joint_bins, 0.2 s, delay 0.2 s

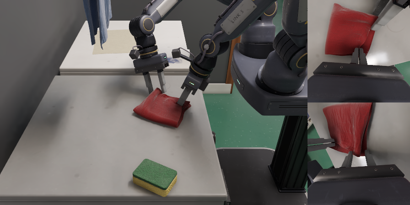R joints -20 72 22 58 -16 64 -28, 492 172 27, -24 34 -91, 89 -30 -34, 38. L joints 16 19 7 129 -56 14 19, 413 245 32, 36 -10 -93, -33 -94 -3, 3. Torso joints 503. Camera 504 1103 590, 0 -83 -55, -100 0 0

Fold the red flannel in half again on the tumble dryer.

128 126 128 127 129 132 128 88 135 122 139 128 141 136 113 5 128
